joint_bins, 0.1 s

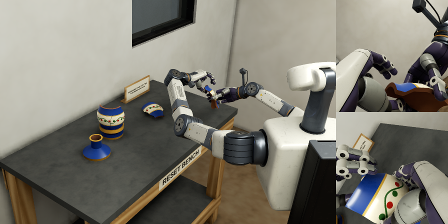R joints 69 -4 -52 44 -105 41 -113, 737 185 1004, -10 95 -29, 93 -2 -37, 83, tips 15 -8 124, 21 89 126, 4 91 125, -13 94 122, -28 88 110. L joints 67 22 -18 42 97 -73 -60, 759 197 1050, 24 -61 -75, -45 62 -64, 44, tips 15 -17 124, 24 -76 126, 6 -77 126, -10 -40 66, -21 -39 60. Torso joints 655. Base. Camera -969 573 1879, 87 -9 -49, -8 -100 4

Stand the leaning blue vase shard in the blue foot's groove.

128 128 128 128 128 128 128 180 128 128 128 128 128 128 128 128 128 128 128 128 128 128 128 128 128 128 128 128 128 128 92 128 129 128 128 127 128 128 126 128 128 128 128 128 128 128 128 128 128 128
